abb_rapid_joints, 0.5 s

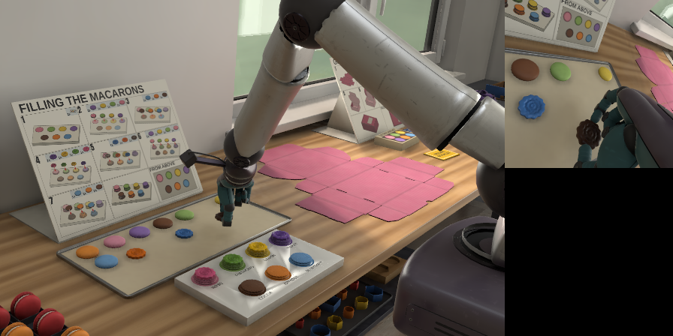R joints -15 60 -27 89 -30 9 79, 645 -100 46, 1 0 -100, 72 -70 1, 19, tips 17 23 106, 17 70 107, 7 45 63, -10 42 56, -22 41 51. Torso joints 729. Camera -111 797 599, 57 -74 -34, -77 -63 7
MoveAbsJ [-15.0,59.8,-26.7,89.2,-30.2,9.3,79.4], vmax, fine, tool0;
g_MoveTo 19.4;
Set_thumb [16.8,23.0,106.2];
Set_index [16.9,70.2,107.1];
Set_middle [6.6,44.6,62.7];
Set_ring [-10.1,41.5,56.3];
Set_little [-21.8,41.3,51.3];
Set_torso [729.3];

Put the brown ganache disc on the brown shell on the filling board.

MoveAbsJ [-40.2,57.0,-40.1,112.1,-23.6,0.2,88.4], vmax, fine, tool0;
g_MoveTo 4.5;
Set_thumb [17.1,29.3,103.9];
Set_index [18.0,62.4,104.5];
Set_middle [6.6,45.0,62.3];
Set_ring [-10.5,42.8,55.6];
Set_little [-21.3,41.0,51.2];
